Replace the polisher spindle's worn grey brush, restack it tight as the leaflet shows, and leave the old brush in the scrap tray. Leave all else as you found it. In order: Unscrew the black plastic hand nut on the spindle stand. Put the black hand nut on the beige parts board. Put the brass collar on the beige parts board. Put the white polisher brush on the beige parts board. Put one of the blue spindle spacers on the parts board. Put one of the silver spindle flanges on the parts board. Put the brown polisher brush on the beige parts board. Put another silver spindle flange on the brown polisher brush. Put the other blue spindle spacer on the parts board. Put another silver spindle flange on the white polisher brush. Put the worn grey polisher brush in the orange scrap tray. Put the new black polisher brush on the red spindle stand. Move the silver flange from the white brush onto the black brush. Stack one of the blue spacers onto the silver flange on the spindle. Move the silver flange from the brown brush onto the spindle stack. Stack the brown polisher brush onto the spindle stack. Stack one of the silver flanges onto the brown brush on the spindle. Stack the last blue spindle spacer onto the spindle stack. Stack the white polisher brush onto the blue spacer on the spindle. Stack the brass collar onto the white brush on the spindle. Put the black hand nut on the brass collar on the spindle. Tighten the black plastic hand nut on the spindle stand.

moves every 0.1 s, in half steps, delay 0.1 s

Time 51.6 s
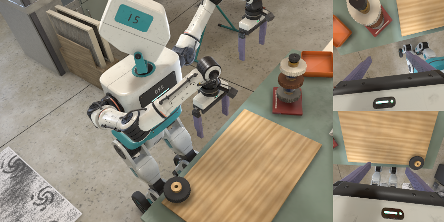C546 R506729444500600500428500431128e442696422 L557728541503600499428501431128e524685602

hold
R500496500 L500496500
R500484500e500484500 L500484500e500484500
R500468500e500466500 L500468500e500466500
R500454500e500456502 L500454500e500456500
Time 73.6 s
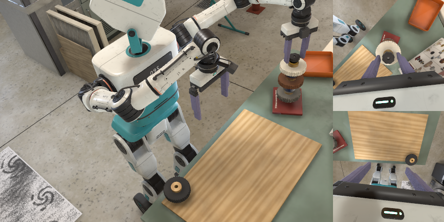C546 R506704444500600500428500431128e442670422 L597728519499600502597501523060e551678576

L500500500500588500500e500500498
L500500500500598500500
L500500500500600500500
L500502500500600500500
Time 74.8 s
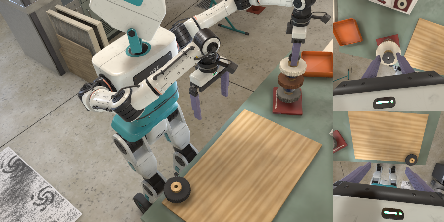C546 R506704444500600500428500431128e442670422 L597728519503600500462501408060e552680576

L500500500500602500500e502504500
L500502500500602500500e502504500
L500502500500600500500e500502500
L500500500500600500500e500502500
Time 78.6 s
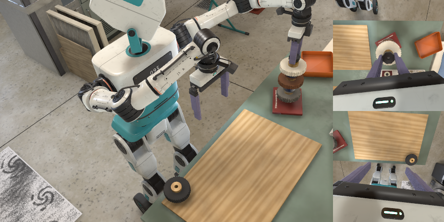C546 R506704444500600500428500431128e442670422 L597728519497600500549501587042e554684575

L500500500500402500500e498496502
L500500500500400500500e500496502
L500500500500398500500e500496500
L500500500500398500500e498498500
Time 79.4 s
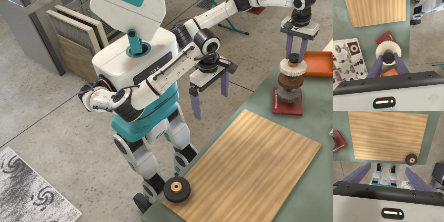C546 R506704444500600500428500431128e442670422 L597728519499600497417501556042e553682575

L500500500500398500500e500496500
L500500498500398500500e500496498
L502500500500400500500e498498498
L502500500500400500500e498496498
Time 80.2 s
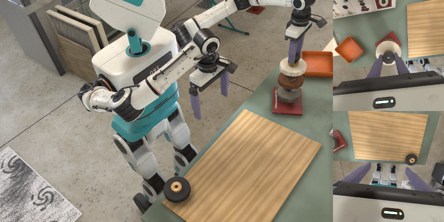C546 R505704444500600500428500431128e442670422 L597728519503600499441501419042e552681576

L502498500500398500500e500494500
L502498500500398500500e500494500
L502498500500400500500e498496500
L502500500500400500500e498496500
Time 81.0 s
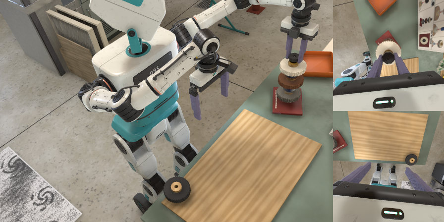C546 R505704444500600500428500431128e442670422 L597728519501600503579501439042e552679576

L502500502500398500500e498496500
L502500502500402500500e498496500
L502500502500422500500e500496500
L502500502500444500500
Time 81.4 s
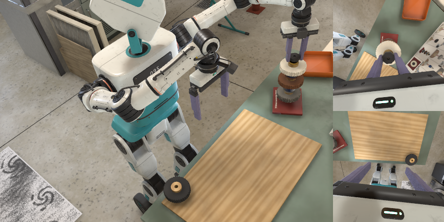C546 R505704444500600500428500431128e442670422 L597728519499600502600501509042e551678576

L502500502500470500500
hold
hold
hold
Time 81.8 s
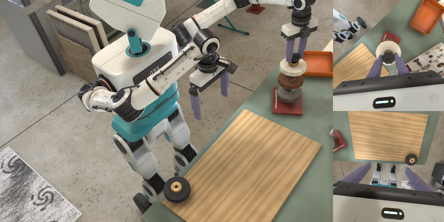C546 R505704444500600500428500431128e442670422 L597728519498600502594501535042e551678576

hold
L500500502500500500515
hold
L500500502500504500518
L500498502500518500500
L500498502500538500500
L500500500500566500500
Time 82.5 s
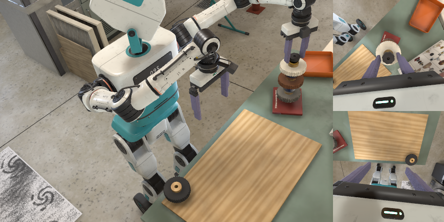C546 R506704444500600500428500431128e442670422 L597727519498600502596501526060e551678576

L500500500500590500500e500502500
L500500500500598500500
L500500500500600500500
L500500500500602500500e502502500
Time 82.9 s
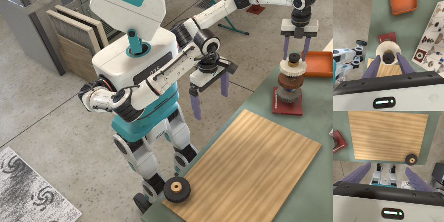C546 R506704444500600500428500431128e442670422 L597727519500600503592501461060e552679576

L500500500500602500500
L498500500500600500500
L498502500500600500500
L500502500500602500500e500500498
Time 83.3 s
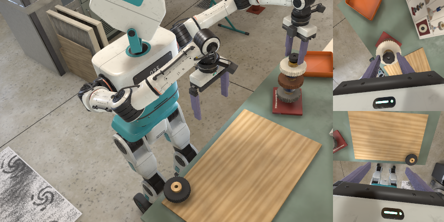C546 R506704444500600500428500431128e442670422 L596727519502600502538501408060e552680576

L500502498502602500500e500496496
L500500498500600500500e500500496
L500500500500600500500e502504498
L502500502500600500500e502504500
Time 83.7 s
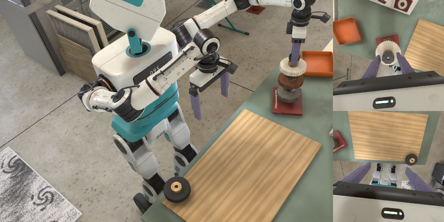C546 R505705444500600500428500431128e442670422 L596728519503600500463501407060e552680576

L500500502500602500500e502502500
L500500500500602500500e500504500
L500500500500600500500e500504498
L500500500500600500500e502502500
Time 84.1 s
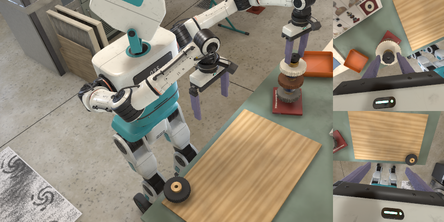C546 R506704444500600500428500431128e442670422 L597728519502600498409501459060e553681576

L500500500500602498500e502502500
L500500500500602498500e500504500
L502500500500600500500e502504498
L502498500500600500500e502502498
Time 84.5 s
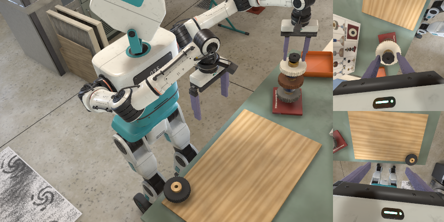C546 R506704444500600500428500431128e442671422 L597728519500600497406501535060e553682576

L500500500500600500500e500502500
L500502500500602500500e500504500
L502500500500602500500e502502500
L500500500500600500500e502502500
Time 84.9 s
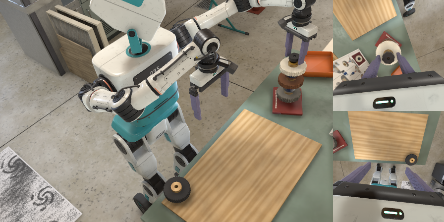C546 R506704444500600500428500431128e442670422 L597728519498600498457501590060e553683575

L500500500500600500500e500504500
L500502500500600500500e500504500
L500500498500598500500e500502500
L500500500500580500500
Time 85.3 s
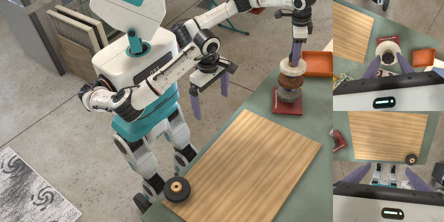C546 R506704444500600500428500431128e442670422 L597728519497600500531501595060e553683575

L500500500500556500500
L500500500500528500500
hold
hold
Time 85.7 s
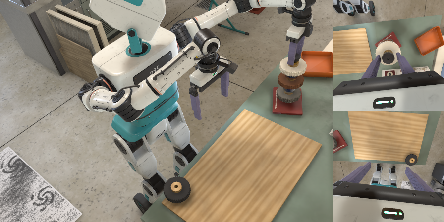C546 R506704444500600500428500431128e442670422 L597728519497600501562501578060e554684575

L500500500498500500460
L500500500498500500460
L500500500500500500460
hold
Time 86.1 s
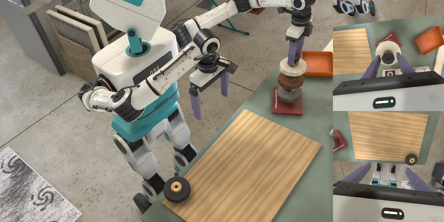C546 R506704444500600500428500431128e442670422 L597728519497600500562501578049e553684575

L500500502500500500460
L500500502500500500490
L500500502500500500490
L500500502500500500490
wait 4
L500500502500478500500
L502500502500454500500
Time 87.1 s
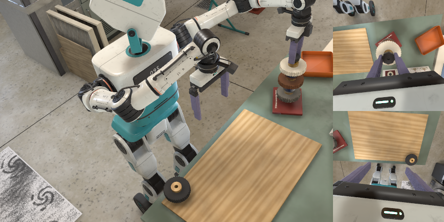C546 R506704444500600500428500431128e442670422 L597728519497600500563501578042e553684575

L502500502500430500500
L502500502500410500500e498492500
L502500502500400500500e496490500
L500500502500398500500e498494500
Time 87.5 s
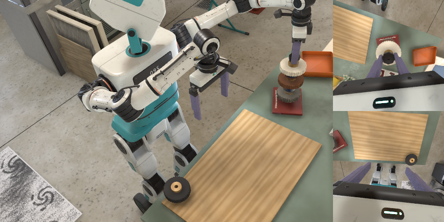C546 R505704444500600500428500431128e442670422 L597728519497600499518501598042e553683575

L500498502500398500500e500496500
L500498500500400500500e500496498
L500498500500400500500e500496498
L502498500500398500500e500496498
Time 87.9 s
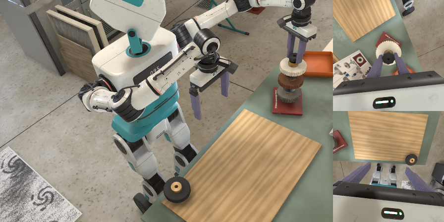C546 R506704444500600500428500431128e442670422 L597728519499600497444501583042e553683576

L502498500500398500500e500496498
L502498500500400500500e500496498
L502498500500400500500e498496498
L502498500500398500500e498494498
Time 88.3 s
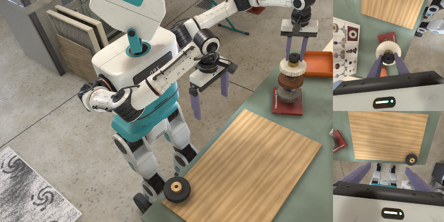C546 R505704444500600500428500431128e442670422 L597728519501600497402501521042e553682576

L502498500500398500500e498496498
L500498500500400500500e500496500
L500496500500400500500e500494498
L500496500500400500500e498494500
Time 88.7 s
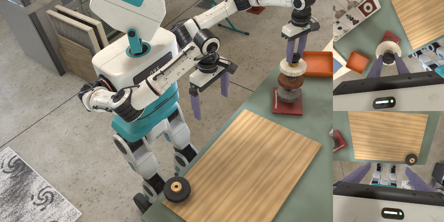C546 R506704444500600500428500431128e442670422 L597728519502600499415501447042e553681575

L500496500500400500500e498496500
L500494500500398500500e498494500
L500494500500398500500e498494500
L500494500500400500500e498494500
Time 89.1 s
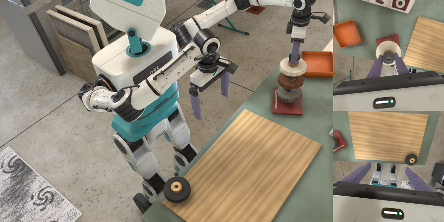C546 R506704444500600500428500431128e442670422 L597728519503600501476501403042e552680575

L500494500500400500500e498494500
L500492500500400500500e496494498
L500492500500398500500e496494498
L500492500500398500500e498494500
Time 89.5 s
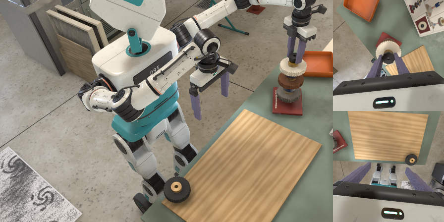C546 R506704444500600500428500431128e442670422 L597728519501600502550501413042e552679576

L500492500500400500500e498492500
L500492500500400500500e498492498
L500492500500400500500e498494498
L500492500500402500500e498494498
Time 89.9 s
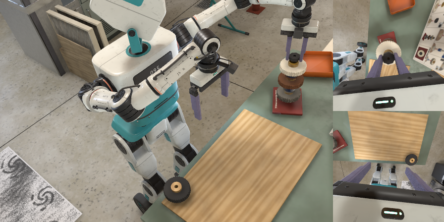C546 R506704444500600500428500431128e442670422 L597728519499600503596501472042e552678576

L500492500500422500500e498494498
L500492500500444500500e498494498
L500492500500470500500
hold
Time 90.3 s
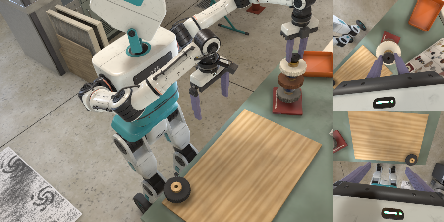C546 R506704444500600500428500431128e442670422 L597728519498600502595501531042e551678576

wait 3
L500492500500500500514
hold
L500492500500504500518
L500496500500520500500
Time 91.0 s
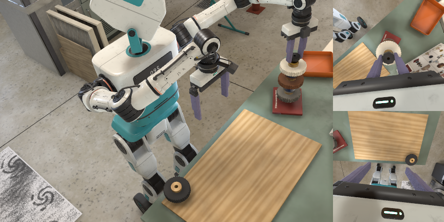C546 R506704444500600500428500431128e442670422 L597727519498600502593501536048e551678576

L500502500502538500500
L500504500502566500500
L500502500500588500500
L500502500500598500500e500502502
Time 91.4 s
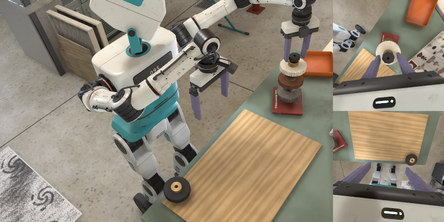C546 R506704444500600500428500431128e442670422 L597727519499600503600501507060e552678575

L498502500500602500500e498500502
L498500500500602500500e500502502
L500500502500600500500e502506500
L500502500500600500500e502504498
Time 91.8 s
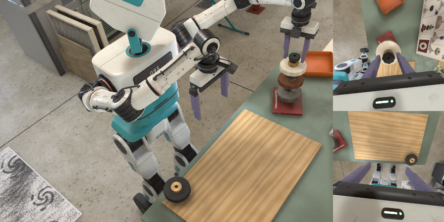C546 R506704444500600500428500431128e442670422 L597727519501600503577501436060e552679576

L500502500500600500500e502504498
L500500500500602500500e502502498
L502500500500602500500e502504498
L502498500500600500500e502504498
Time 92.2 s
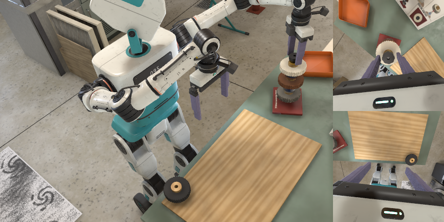C546 R506704444500600500428500431128e442670422 L597727519503600501510501401060e552680576

L500500500502600500500e502502498
L500500500502602500500e502502498
L500500500500602500500e502504500
L500502502500600500500e500506502
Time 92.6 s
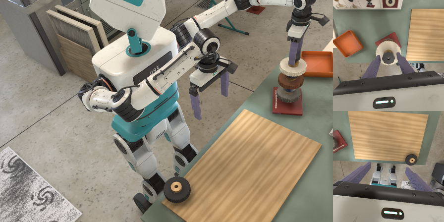C546 R506704444500600500428500431128e442670422 L597727519503600499438501422060e553680575

L500502502500600500500e500504500
L500500500500600500500e500502500
L500498498500602500500e502502498
L502500500500602500500e502504498
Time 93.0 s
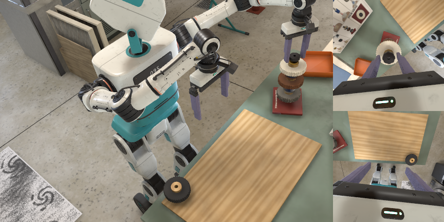C546 R506704444500600500428500431128e442670422 L597727519501600498401501487060e553681575

L502502500500600500500e500504500
L500502500500600500500e500504502
L498500500500602500500e500504502
L498500500500602500500e500504502
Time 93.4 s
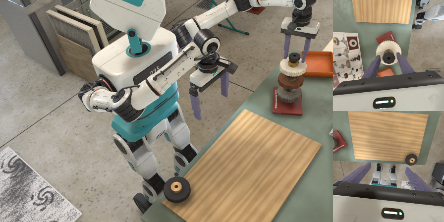C546 R506704444500600500428500431128e442670422 L597728519499600497420501560060e553682575

L500500498500600500500e500502500
L500500498500600500500e500502500
L500500500500602500500e500504502
L500500500500602500500e500504502
